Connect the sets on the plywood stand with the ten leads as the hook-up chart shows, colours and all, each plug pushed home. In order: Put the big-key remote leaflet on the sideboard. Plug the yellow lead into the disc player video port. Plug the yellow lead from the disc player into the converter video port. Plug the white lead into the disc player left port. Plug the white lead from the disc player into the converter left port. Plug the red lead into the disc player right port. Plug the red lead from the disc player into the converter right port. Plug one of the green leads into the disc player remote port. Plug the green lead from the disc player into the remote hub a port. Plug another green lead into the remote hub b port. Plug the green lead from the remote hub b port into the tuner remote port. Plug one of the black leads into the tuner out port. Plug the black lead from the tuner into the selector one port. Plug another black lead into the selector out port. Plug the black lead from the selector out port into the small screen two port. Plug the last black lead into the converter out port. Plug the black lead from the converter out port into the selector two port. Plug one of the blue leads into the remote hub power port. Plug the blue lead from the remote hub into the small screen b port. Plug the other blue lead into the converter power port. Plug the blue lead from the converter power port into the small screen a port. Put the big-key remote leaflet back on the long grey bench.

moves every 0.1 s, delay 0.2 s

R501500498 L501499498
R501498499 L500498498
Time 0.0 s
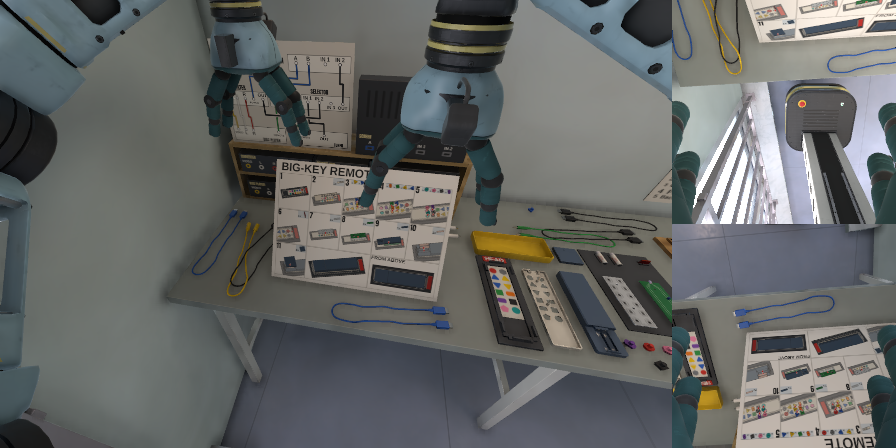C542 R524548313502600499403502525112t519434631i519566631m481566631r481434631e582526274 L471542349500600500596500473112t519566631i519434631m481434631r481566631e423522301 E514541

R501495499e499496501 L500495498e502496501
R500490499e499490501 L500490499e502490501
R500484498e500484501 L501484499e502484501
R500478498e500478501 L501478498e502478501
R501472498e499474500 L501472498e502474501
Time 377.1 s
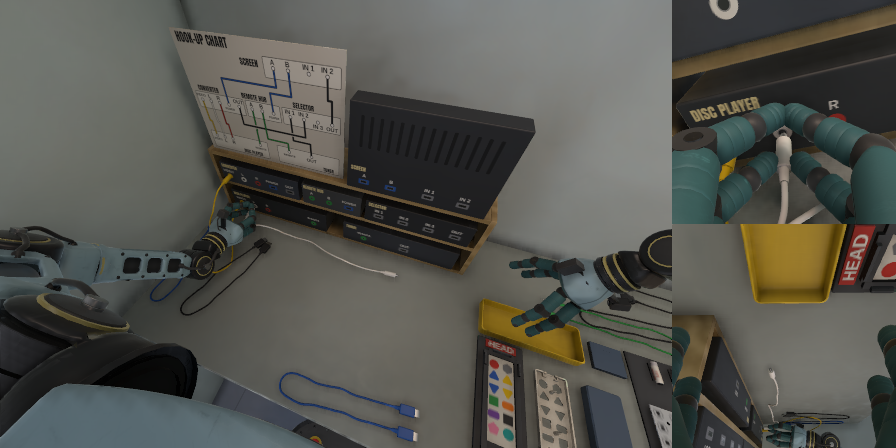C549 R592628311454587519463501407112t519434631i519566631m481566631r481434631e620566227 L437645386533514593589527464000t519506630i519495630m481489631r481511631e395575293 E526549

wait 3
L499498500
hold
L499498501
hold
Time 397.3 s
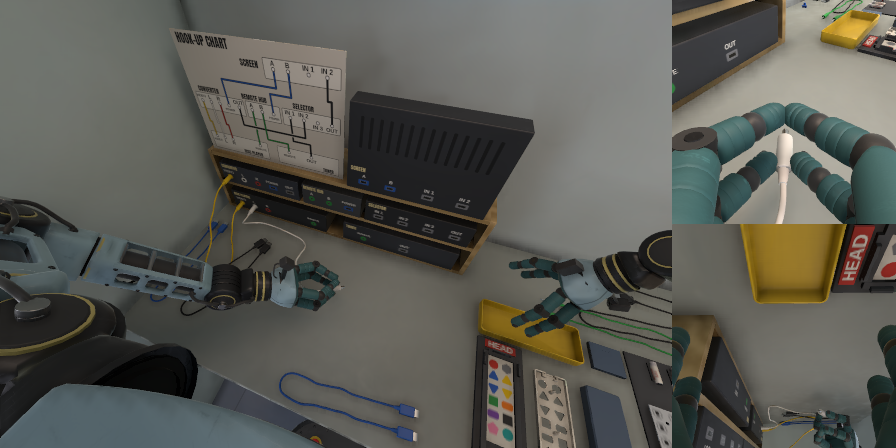C549 R592629311454587519463501407112t519434631i519566631m481566631r481434631e620567227 L493638321592531525525503403000t519507630i519494630m481488631r481512631e393564295 E526549

L458499495500482500500
L460499497501482500500
L464499501501482500500
L467499504501482500500
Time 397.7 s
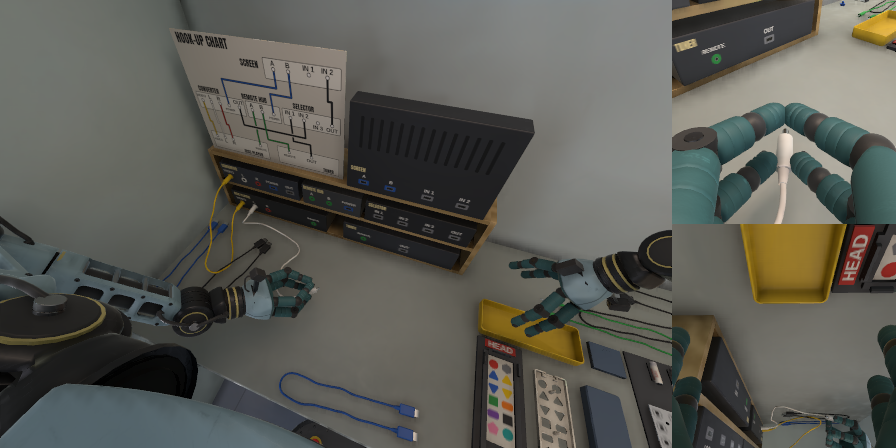C549 R592629311454587519463501407112t519434631i519566631m481566631r481434631e620567227 L481638319586532540542502409000t519507630i519494630m481488631r481512631e389559290 E526549

L468499509501483501500
L468500513502483502500
L468501516502483502500
L469502517503482502500
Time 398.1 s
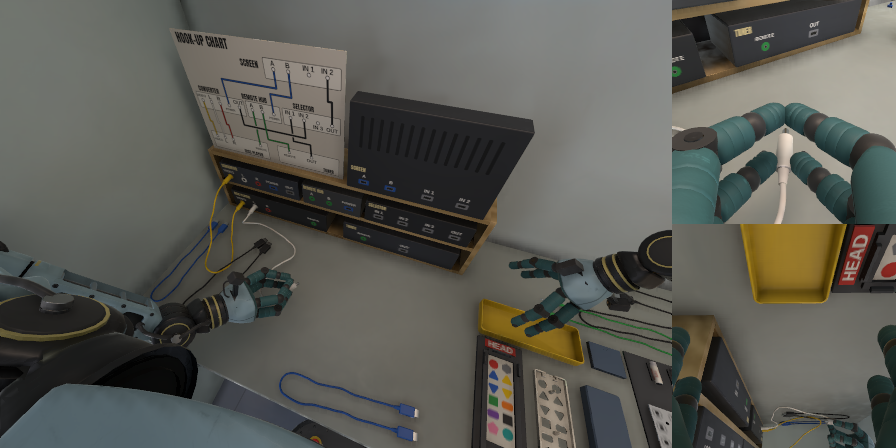C549 R592629311454587519463501407112t519434631i519566631m481566631r481434631e620567227 L470638322576532556558504419000t519507630i519494630m481488631r481512631e387556287 E526549

L469503517503482503500
L470503517503482503500
L472503517503482503500
L474503517503482503500
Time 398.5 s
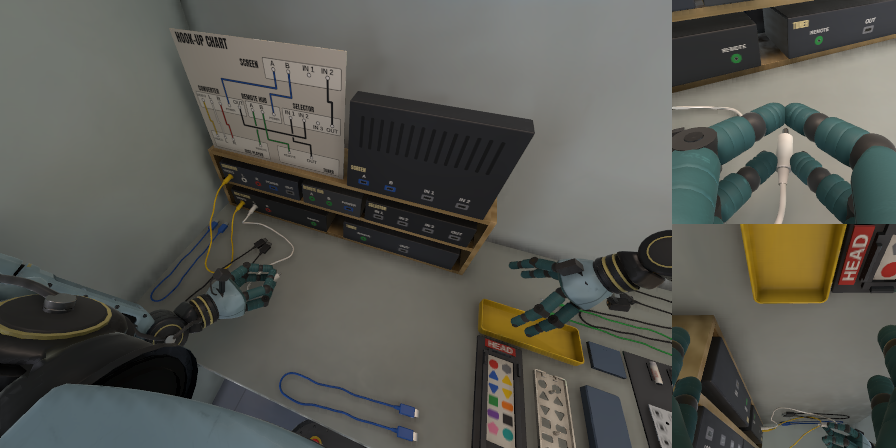C549 R592629311454587519463501407112t519434631i519566631m481566631r481434631e620567227 L461639328563532570572507431000t519507630i519494630m481488631r481512631e386555286 E526549

L477503517503483503500
L480503517502483503500
L485503519502487503500
L490504522503491503500
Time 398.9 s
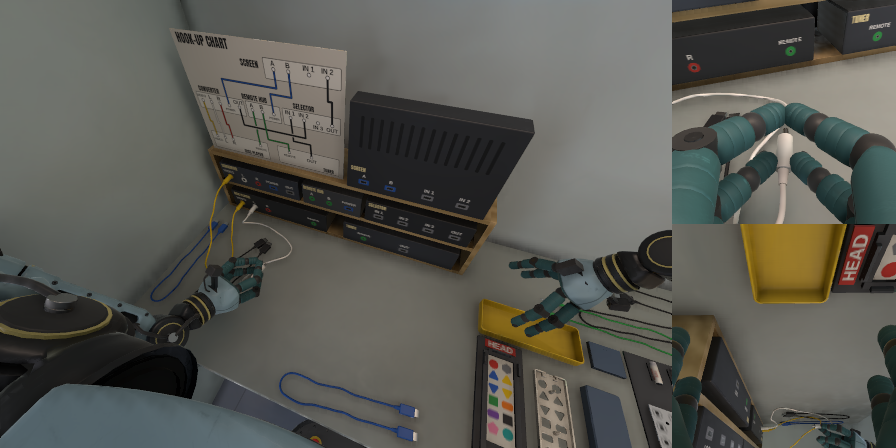C549 R592629311454587519463501407112t519434631i519566631m481566631r481434631e620567227 L451640335546531583585512449000t519507630i519494630m481488631r481512631e387556286 E526549

L495506527503495503500
L500508533503497503500
L506510540503498504500
L511512544503499504500
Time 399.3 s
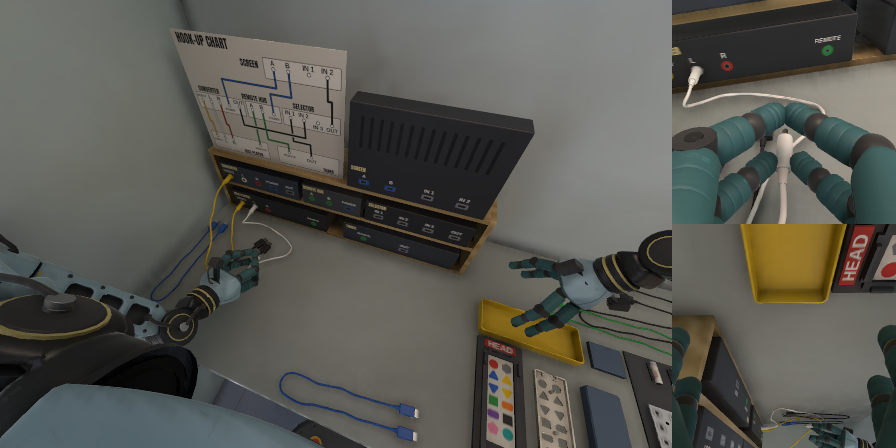C549 R592629311454587519463501407112t519434631i519566631m481566631r481434631e620567227 L449642342539530587588516455000t519507630i519494630m481488631r481512631e387558288 E526549

L513511541503499504500
L512509534e514515518
L509505521
L505502511
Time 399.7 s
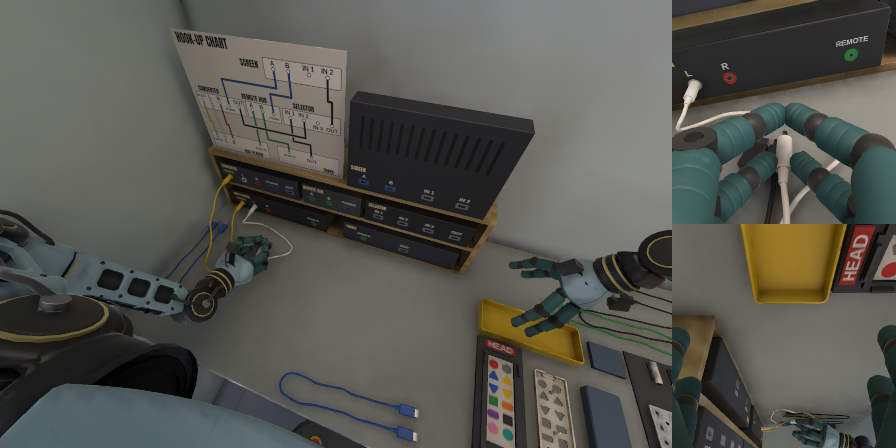C549 R592629311454587519463501407112t519434631i519566631m481566631r481434631e620567227 L452646357536529589588521457000t519507630i519494630m481488631r481512631e392565294 E526549

hold
hold
hold
hold
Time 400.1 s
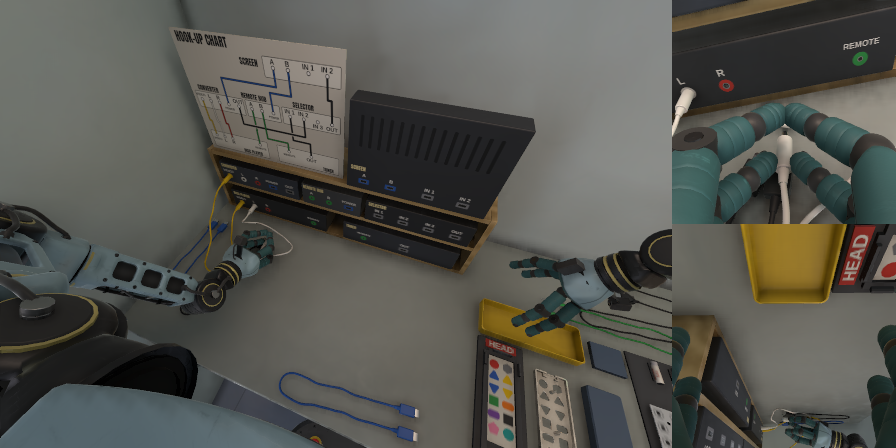C549 R592628311454587519463501407112t519434631i519566631m481566631r481434631e620566227 L453646360536529589588521457000t519507630i519494630m481488631r481512631e393565296 E526549

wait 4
L500500499500501500500
L500501500500502500500
L500501500500504501500
L500502500500505501500
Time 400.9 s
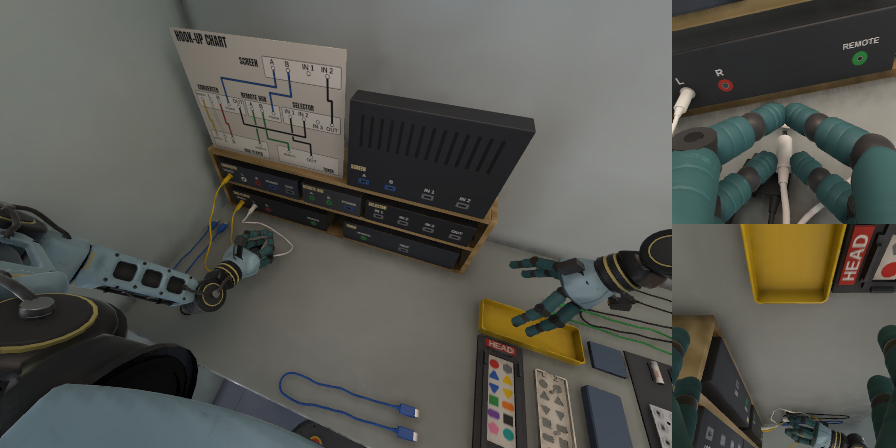C549 R592628311454587519463501407112t519434631i519566631m481566631r481434631e620566227 L453646360536529589588521457000t519507630i519494630m481488631r481512631e393565296 E526549

L500503500500506501500
L500504500499506500500
L499504500499506500500
L499504500499505500500
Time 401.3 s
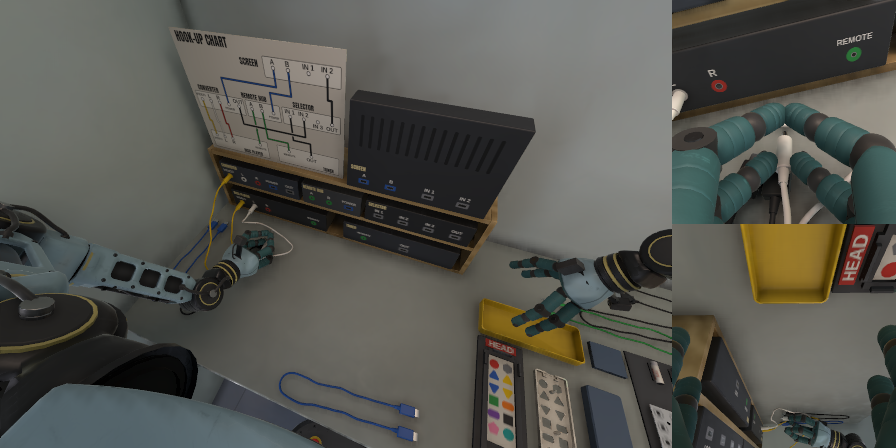C549 R592628311454587519463501407112t519434631i519566631m481566631r481434631e620566227 L453648360542529586585522452000t519507630i519494630m481488631r481512631e393565296 E526549

L499503500500505500500
L500503500500504500500
L500503499
hold
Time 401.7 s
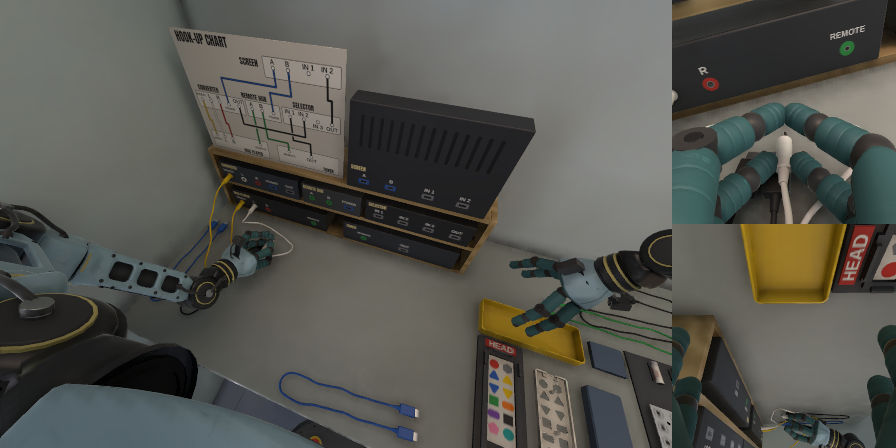C549 R592628311454587519463501407112t519434631i519566631m481566631r481434631e620566227 L453649360546530583582522447000t519507630i519494630m481489631r481512631e393565296 E526549

L500502499
L500501499
hold
hold
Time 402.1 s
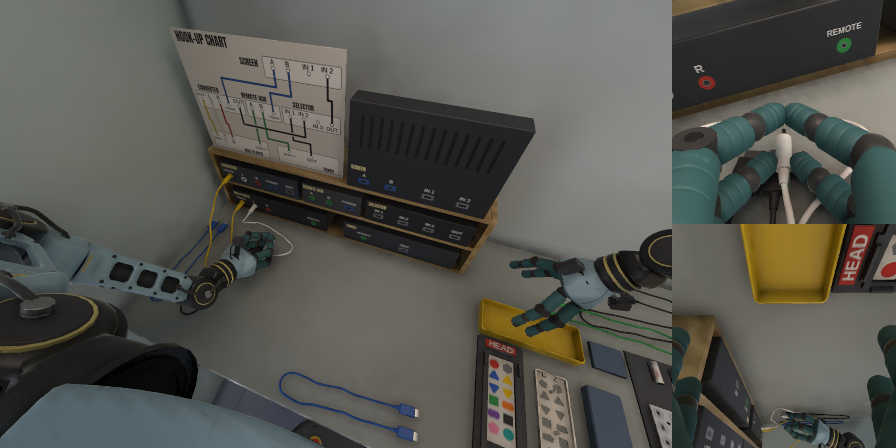C549 R592628311454587519463501407112t519434631i519566631m481566631r481434631e620566227 L453650360547530583581522446000t519507630i519494630m481488631r481512631e394565296 E526549

Li500505498m500508497r500492497
Lt500501499i500500499m500505498r500496498
Lt500505501i500495501m500500499r500500499
Lt500506501i500493501m500499500r500501500
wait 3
